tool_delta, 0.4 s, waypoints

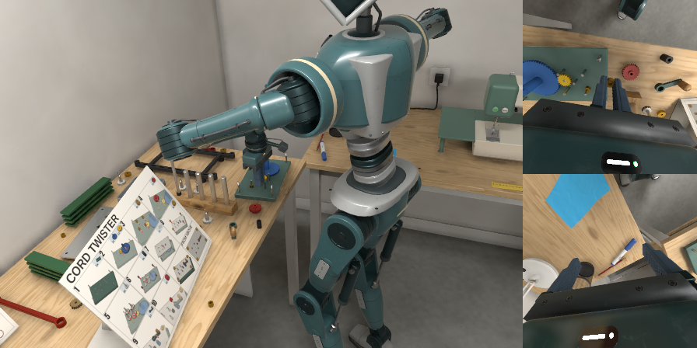R 273 719 1469, 0 100 0, -68 0 -73, 110. L -61 782 1147, 0 100 0, -47 0 -89, 12. Base. Camera 869, -4 55 83, 100 7 0

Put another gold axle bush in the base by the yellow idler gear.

R500500500 L481418500500500492497
